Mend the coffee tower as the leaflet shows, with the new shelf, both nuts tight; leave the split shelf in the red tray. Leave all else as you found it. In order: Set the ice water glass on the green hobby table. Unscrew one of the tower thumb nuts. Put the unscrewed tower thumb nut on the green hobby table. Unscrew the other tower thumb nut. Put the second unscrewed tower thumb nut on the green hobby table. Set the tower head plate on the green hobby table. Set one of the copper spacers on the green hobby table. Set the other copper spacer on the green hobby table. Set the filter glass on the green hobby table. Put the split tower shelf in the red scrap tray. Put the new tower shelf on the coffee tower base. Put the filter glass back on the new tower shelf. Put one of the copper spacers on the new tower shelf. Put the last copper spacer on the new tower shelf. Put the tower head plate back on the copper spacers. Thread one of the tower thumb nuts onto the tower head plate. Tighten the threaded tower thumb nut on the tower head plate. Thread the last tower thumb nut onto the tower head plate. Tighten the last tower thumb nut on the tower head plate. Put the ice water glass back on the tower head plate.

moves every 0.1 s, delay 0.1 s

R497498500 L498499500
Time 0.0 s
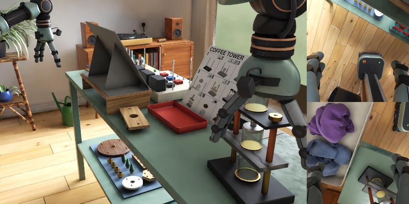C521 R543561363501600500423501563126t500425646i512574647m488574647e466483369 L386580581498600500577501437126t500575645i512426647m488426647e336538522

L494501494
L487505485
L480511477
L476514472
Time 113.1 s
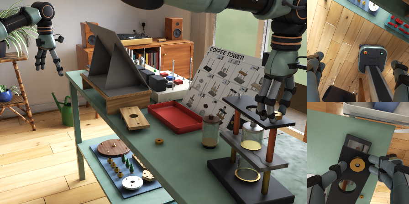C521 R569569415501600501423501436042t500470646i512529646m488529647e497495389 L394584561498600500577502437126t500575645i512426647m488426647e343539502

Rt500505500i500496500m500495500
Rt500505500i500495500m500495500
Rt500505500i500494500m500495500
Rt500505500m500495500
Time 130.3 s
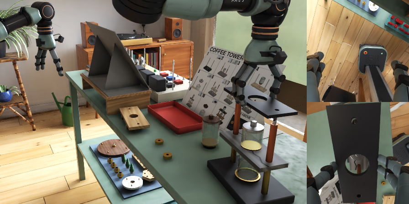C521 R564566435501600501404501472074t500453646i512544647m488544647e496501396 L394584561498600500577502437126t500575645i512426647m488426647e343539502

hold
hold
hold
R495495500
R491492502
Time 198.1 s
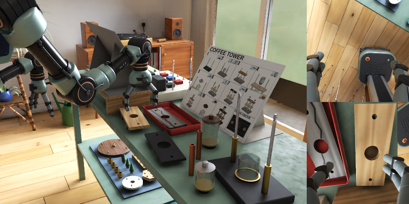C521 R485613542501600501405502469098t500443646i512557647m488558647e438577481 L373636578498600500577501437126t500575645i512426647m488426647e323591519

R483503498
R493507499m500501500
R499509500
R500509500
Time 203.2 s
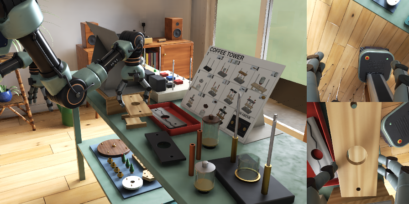C521 R480604533501600501404502471073t500453645i512544647m488544646e434575474 L373628578498600500577501437126t500575645i512426647m488426647e323585519

R499477499e501478501 L500477500e501479502
R499478499e501478500 L500479500e501478501
R499477499e501478501 L500478499e501478500
R499477499e501478501 L499477499e501478500
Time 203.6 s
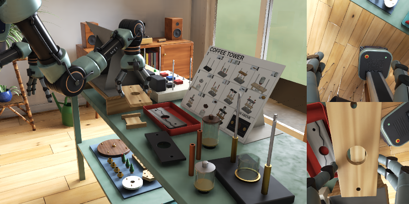C521 R480595533501600501404502471073t500453645i512544647m488544646e434566474 L373618578498600500577501437126t500575645i512426647m488426647e323575519

R499477499e501477501 L499477499e501478501
R499478499e501478501 L499478499e501479501
R500477499e501478501 L499478499e501478501
R500480499e501478500 L499481499e500479500
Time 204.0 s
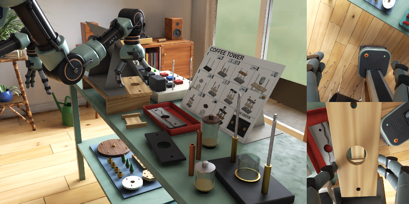C521 R479585533501600501404502471073t500453645i512544647m488544646e434557474 L373609578498600500577501437126t500575645i512426647m488426647e323566519

R499486499e500481499 L500486499e500480500
R499493499
hold
hold
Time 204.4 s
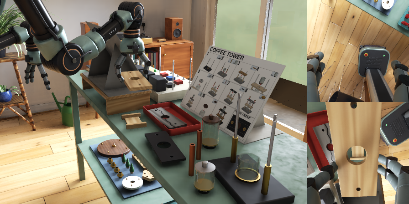C521 R480581533501600501404502471073t500453645i512544647m488544646e433549474 L373604578498600500577501437126t500575645i512426647m488426647e323558519

hold
hold
B500499500
B500491500
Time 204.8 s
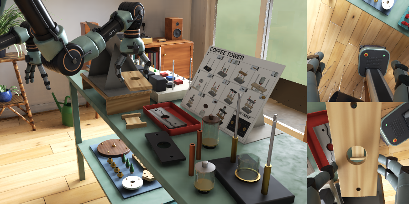C521 R480581533501600501404502471073t500453645i512544647m488544646e434550474 L373604578498600500577501437126t500575645i512426647m488426647e323559518

L499499499 B500475500
B500459499
B500451499
B500450499
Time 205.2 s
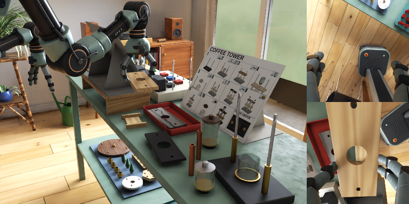C521 R488580526502600501404502471073t500453645i512544647m488544646e441550468 L382605571499600500577501437126t500575645i512426647m488426647e330559513

B500456499
R496498502 B500473499
hold
hold
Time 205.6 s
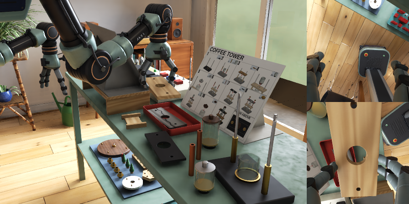C521 R503581513501600502404501472073t500453645i512544647m488544646e454550456 L397604559498600501577502436126t500575645i512426647m488426647e344559502

hold
hold
hold
hold
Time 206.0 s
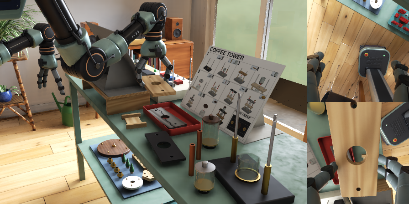C521 R499581516502600501404502471073t500453645i512544647m488544646e454550457 L393605562499600500577501437126t500575645i512426647m488426647e343559502

hold
hold
hold
hold
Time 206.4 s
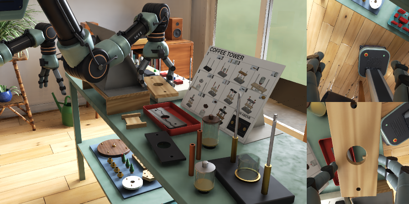C521 R501581515501600501404502472073t500453645i512544647m488544646e454550456 L395604561498600500577502436126t500575645i512426647m488426647e344559502

R508499494
R518500488
R529501481
R536502478
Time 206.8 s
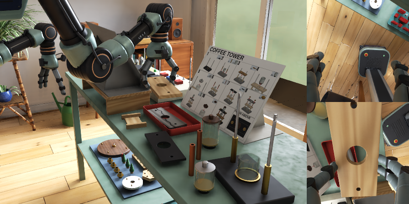C521 R505581513501600501404502471073t500454645i512544647m488544646e458550455 L394604561498600500577501437126t500575645i512426647m488426647e344559502

R540501476
R538500477
R532497471
R523494465
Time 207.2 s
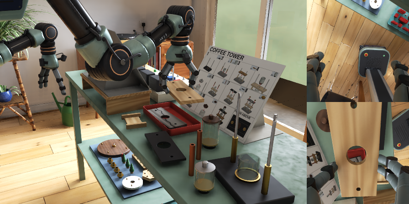C521 R522582503501600501404501471073t500453645i512544647m488544646e471547446 L395604561498600500577501437126t500575645i512426647m488426647e344559502

R517492460
R513491458
R512489457
R511488458
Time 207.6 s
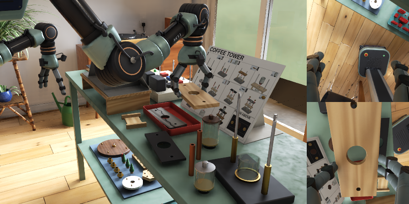C521 R530579487501600501404502471073t500454645i512544647m488544646e480545431 L395604561498600500577501437126t500575645i512426647m488426647e344559502

R511486461
R511483462
R511479461
R512478460
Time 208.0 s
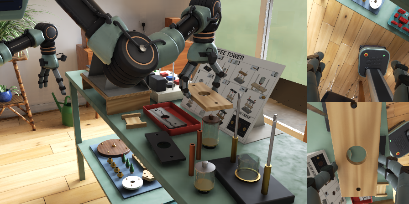C521 R535574470502600501404502471073t500454645i512544647m488544646e488537411 L395604561498600500577501437126t500575645i512426647m488426647e344559502

R514478461
R516479463
R519479465
R520480468
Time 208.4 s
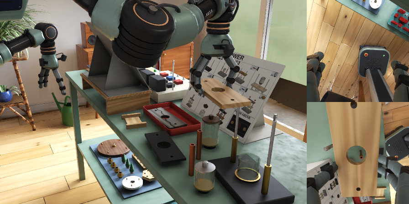C521 R543565454501600501404502471073t500454645i512544647m488544646e495521393 L395604561498600500577501437126t500575645i512426647m488426647e344559502

R520487475
R521493480
R522497485
R523498487
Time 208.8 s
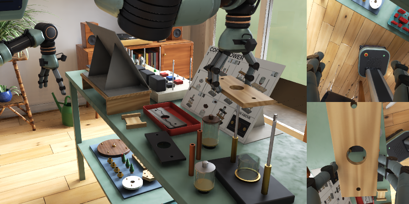C521 R552561444501600501404501471073t500454645i512544647m488544646e499508385 L395604561498600500577501437126t500575645i512426647m488426647e344559502

R522499488
R520498489
R514500492
R506503496
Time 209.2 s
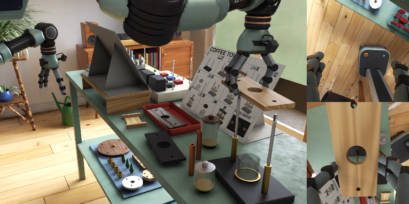C521 R562561440501600502404501471073t500454645i512544647m488544646e500510390 L395604561498600500577502437126t500575645i512426647m488426647e344559502

R500505498
R498504499
R497504500
R498502500
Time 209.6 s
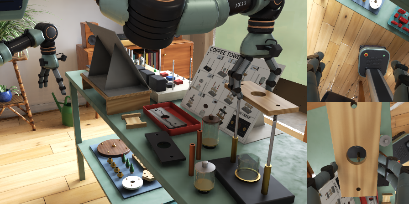C521 R563564439501600501404501471073t500454645i512544647m488544646e500512392 L395604561498600500577501436126t500575645i512426647m488426647e344559502

R498500500
hold
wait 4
R497498500
hold
